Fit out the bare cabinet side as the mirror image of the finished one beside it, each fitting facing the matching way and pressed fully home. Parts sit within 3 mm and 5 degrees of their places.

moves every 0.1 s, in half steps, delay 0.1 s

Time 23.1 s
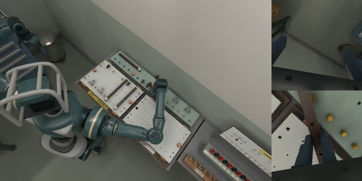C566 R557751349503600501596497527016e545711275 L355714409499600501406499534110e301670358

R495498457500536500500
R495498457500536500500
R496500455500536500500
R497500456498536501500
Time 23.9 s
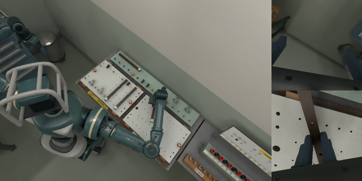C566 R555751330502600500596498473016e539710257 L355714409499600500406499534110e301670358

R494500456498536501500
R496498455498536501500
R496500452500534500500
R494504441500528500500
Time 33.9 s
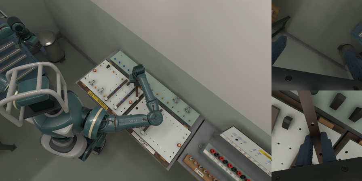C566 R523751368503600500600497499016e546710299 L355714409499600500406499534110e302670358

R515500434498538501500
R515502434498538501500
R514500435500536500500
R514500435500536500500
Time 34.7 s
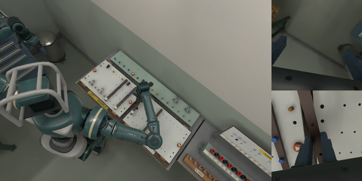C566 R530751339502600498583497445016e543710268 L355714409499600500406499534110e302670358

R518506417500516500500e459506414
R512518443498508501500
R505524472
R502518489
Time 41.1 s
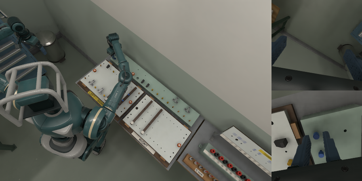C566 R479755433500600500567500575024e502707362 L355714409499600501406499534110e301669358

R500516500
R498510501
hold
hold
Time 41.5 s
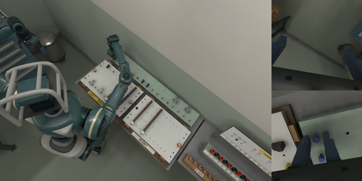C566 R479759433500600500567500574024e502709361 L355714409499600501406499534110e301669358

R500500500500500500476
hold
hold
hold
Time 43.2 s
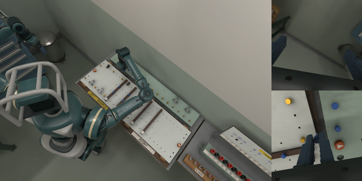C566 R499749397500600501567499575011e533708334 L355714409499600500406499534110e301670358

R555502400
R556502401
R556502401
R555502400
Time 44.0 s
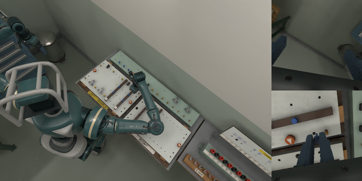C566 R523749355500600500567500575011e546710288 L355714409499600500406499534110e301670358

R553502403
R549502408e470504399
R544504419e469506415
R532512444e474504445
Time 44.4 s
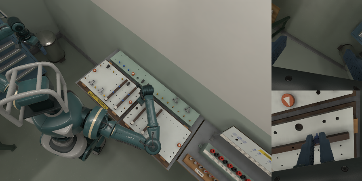C566 R534749334500600500567500575011e541710263 L355714409499600500406499534110e302670358

R519518470e486502469
R508514487
hold
hold
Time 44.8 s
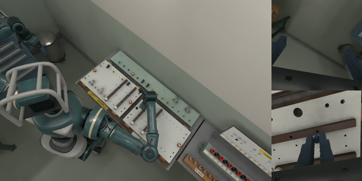C566 R538752328500600500567500575011e537711254 L355714409499600501406499534110e302670358

hold
R502508499
R503518498
R502518499
R500514500
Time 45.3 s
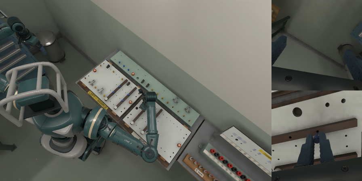C566 R538754328500600500567500574011e537711254 L355714409499600501406499534110e302670358

R500512500
R500512500
R500516500
R500518500
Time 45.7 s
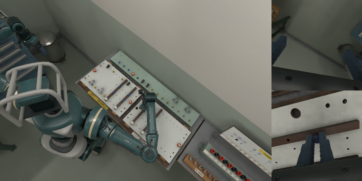C566 R538756328500600500567500574011e536711253 L355714409499600501406499534110e302670358

R500516500
R502514499
R502512499
R502510499
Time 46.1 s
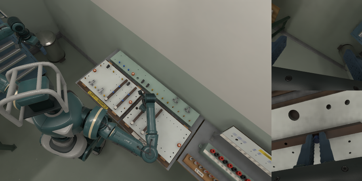C566 R538760328500600500567500575011e536710253 L355714409499600501406499534110e302670358

hold
R501510497
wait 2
R501504497
R501498497
hold
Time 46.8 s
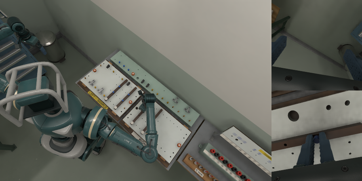C566 R538760328500600500567500575011e536710253 L355714409499600500406499534110e302670358

hold
R502498499498500501514
R502498499498500501509
hold
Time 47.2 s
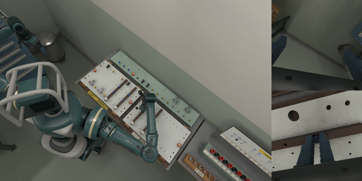C566 R538760328499600500567501575011e537710253 L355714409499600501406499534110e302670358

hold
hold
hold
R500498500
hold
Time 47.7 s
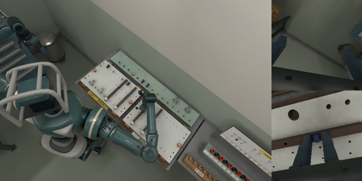C566 R539760328499600500567501575020e536710253 L355714409499600501406499534110e302670358

R498496501500500500503
R498478501
R494462509
R478466542
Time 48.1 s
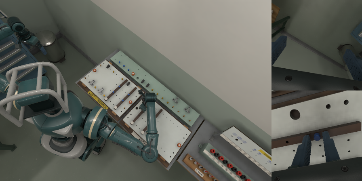C566 R538755329500600500567501575023e537710255 L355714409499600501406499534110e302670358

R461482578
R453494595
R450500597
R450500597502500499500
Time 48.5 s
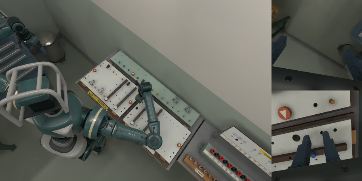C566 R530753345499600499567501575023e543711269 L355714409499600501406499534110e302670358

R451500599
R450502597e504496611 Le499500498
R450502597e495494610
R450500597e487494606
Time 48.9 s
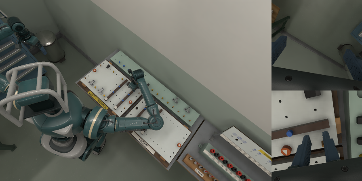C566 R519753366500600499567501575023e546711294 L355714409499600501406499534110e302670358

R450500597
R450500597
R450500597
R452500596
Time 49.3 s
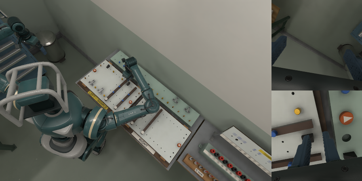C566 R507753390500600499567501575023e539710323 L355714409499600501406499534110e302670358

R453500598
R451502599
R452502596
R454500589
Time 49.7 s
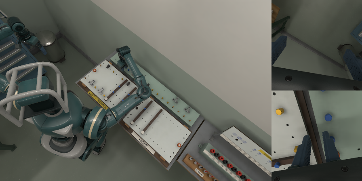C566 R497754408500600499567501575023e530709339 L355714409499600501406499534110e302670358

R460498580
R471500561
R483502538
R494500519
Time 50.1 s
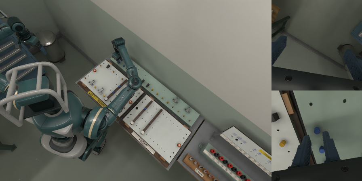C566 R489754423500600499567501575023e516708353 L355714409499600501406499534110e302670358

hold
hold
hold
hold
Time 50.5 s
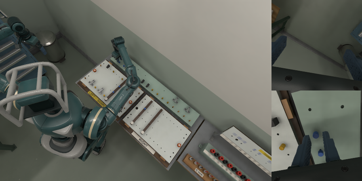C566 R489754425500600500567500575023e514708355 L355714409499600501406499534110e302670358

R501508497
R499516496
R501520497
R500518500
R500514500
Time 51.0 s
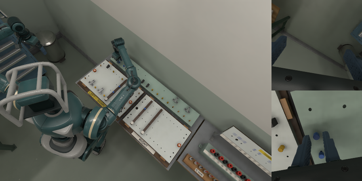C566 R489757424500600500567500575023e515710354 L355714409499600501406499534110e302670358

R500510500
R500506500
hold
R500500500500500500476
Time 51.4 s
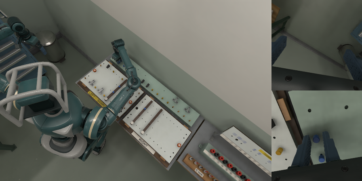C566 R489759424500600500567500575023e515711354 L355714409499600501406499534110e302670358

hold
hold
hold
hold
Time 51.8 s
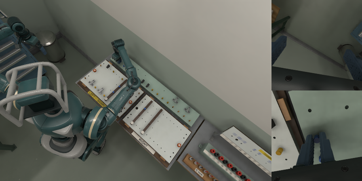C566 R489759424500600500567500575012e515711354 L355714409499600501406499534110e302670358

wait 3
R500478500
R503458493
R512452465
R523460434
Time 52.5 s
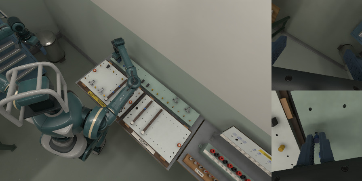C566 R489754424500600500567500575011e515708354 L355714409499600501406499534110e302670358

R532476413
R535492403
R537502398
R537502395
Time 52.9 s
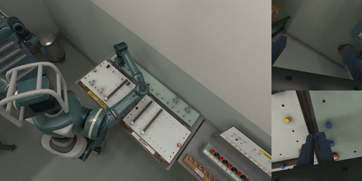C566 R495749407500600501567499575011e529707341 L355714409499600500406499534110e302670358

R537500395
R537502398
R537502398
R537502398
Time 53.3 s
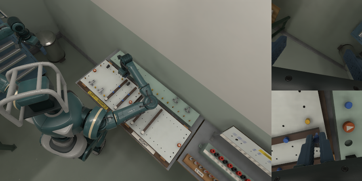C566 R503749385500600501567499575011e541709321 L355714409499600500406499534110e302670358

R537502398
R535502396
R537502395
R538500396
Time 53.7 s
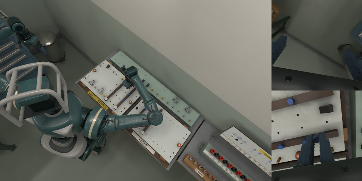C566 R511749363500600501567499575011e546710298 L355714409499600500406499534110e302670358

R538500396
R535502396
R535502396
R537500398e455504381
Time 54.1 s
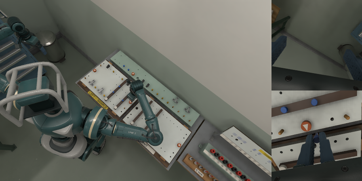C566 R519749340500600500567500575011e544710271 L355714409499600500406499534110e302670358

R534502404e448508392
R528504418e446510411
R519512443
R513518469
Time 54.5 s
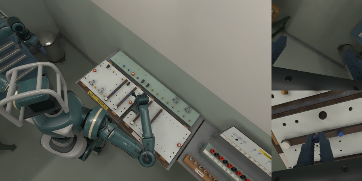C566 R526749320500600500567500575011e532712247 L355714409499600501406499534110e302670358

R507512488
hold
R500500500
hold
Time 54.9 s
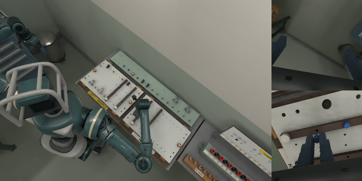C566 R528752316500600500566500575011e529712242 L355714409499600501406499534110e302670358

R500502500
R500510500
R500518500
R500518500
R500514500
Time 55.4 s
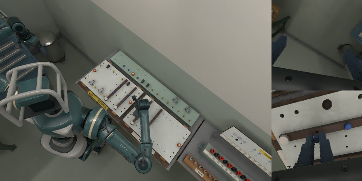C566 R528755316500600500567500575011e529711242 L355714409499600501406499534110e302670358

R500512500
R500512500
R500514500
R500516500
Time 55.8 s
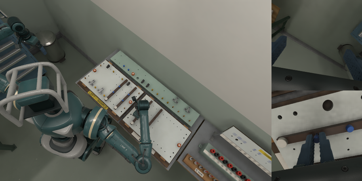C566 R528757316500600500567500575011e528711241 L355714409499600501406499534110e302670358

R500516500
R500514500
R500512500
R500510500
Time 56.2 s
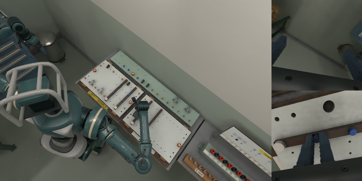C566 R528760316500600500567500575011e528711241 L355714409499600501406499534110e302670358

hold
hold
R500504500
R500498500
hold
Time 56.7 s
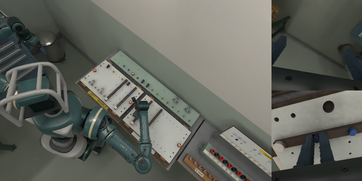C566 R528760316500600500567500575011e528711241 L355714409499600501406499534110e302670358

R500496500
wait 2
R500496500500500500515
R500496500500500500508
hold
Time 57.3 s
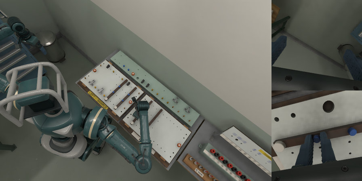C566 R528760316500600500567500575019e528711241 L355714409499600501406499534110e302670358

hold
R500490500500500500504
R498470501
R491464523
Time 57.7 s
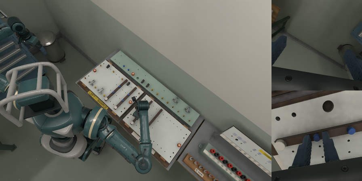C566 R528756316500600500567500575023e528711242 L355714409499600501406499534110e302670358

R481474561
R476488592
R471496602
R470500601
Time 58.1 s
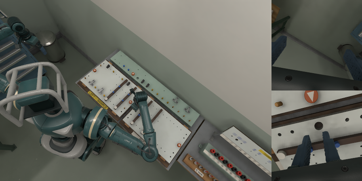C566 R524753330500600500567500575023e537710255 L355714409499600501406499534110e302670358

R470502601
R471502602e525498618 Le500498500
R471500602
R471498602
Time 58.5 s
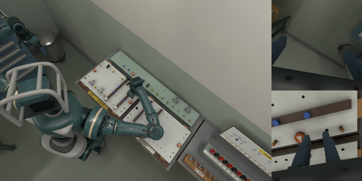C566 R517753352500600499567501575023e546711281 L355714409499600501406499534110e302670358

R470502601
R470502601
R471500602
R471500602
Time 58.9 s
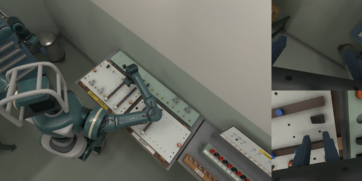C566 R510753375500600499567501575023e545711306 L355714409499600501406499534110e302670358

R471502600e465490594
R471500600
R472498601
R474500597
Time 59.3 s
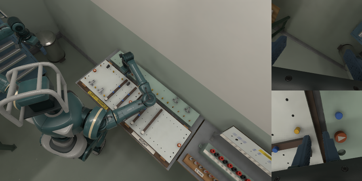C566 R503754399500600499567501575023e535709332 L355714409499600501406499534110e302670358

R476502589
R481500571
R488500550
R496500529
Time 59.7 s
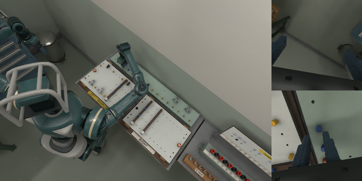C566 R498754414500600499567501575023e526709344 L355714409499600501406499534110e302670358

R499500513
hold
hold
hold
hold
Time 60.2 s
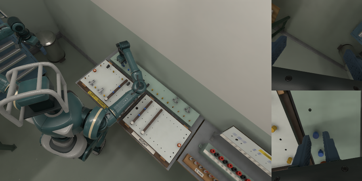C566 R498754417500600500567500575023e523708347 L355714409499600501406499534110e302670358

R501508497
R501516494
R501520494
R499518498
R500514500
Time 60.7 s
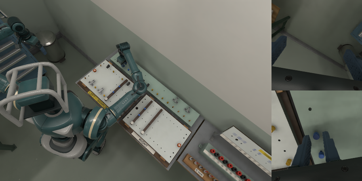C566 R498756416500600500567500575023e524710346 L355714409499600501406499534110e302670358

R501510502
R500506500
hold
R500500500
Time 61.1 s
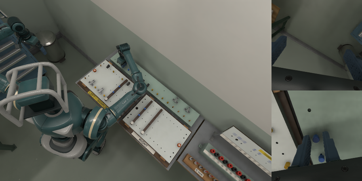C566 R498759416500600500567500575023e524711346 L355714409499600501406499534110e302670358

R500500500500500500476
hold
R500500500
hold
